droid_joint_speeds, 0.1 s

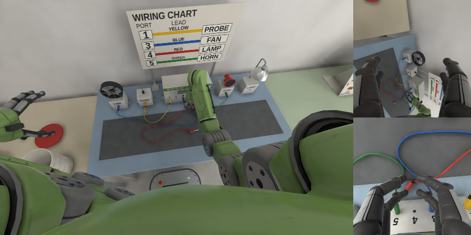R joints -3 7 25 73 130 134 48, 527 -172 44, 0 0 -100, 7 100 0, 18, tips 18 -18 146, 18 16 146, -18 17 145, -18 -17 145. L joints 63 -20 71 93 161 157 -108, 396 439 349, 70 -11 -71, 69 -15 71, 126, tips 18 74 147, 18 -74 147, -18 -74 147, -18 74 147. Torso joints 753. Base. Head -9 63. Camera 95 -8 778, 45 -7 -89, -15 -99 0

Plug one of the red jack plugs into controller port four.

[0.00, 0.10, -0.05, -0.06, -0.06, 0.15, 0.43, 0.87, 0.000, -0.042, 0.017, 0.000, 0.073, 0.023, 0.000, 0.067, 0.023, 0.000, -0.066, 0.023, 0.00, 0.00, 0.00, 0.00, 0.00, 0.00, 0.00, 0.00, 0.000, 0.000, 0.000, 0.000, 0.000, 0.000, 0.000, 0.000, 0.000, 0.000, 0.000, 0.000, 0.000, 0.000, 0.000, 0.00, 0.00, 0.00]
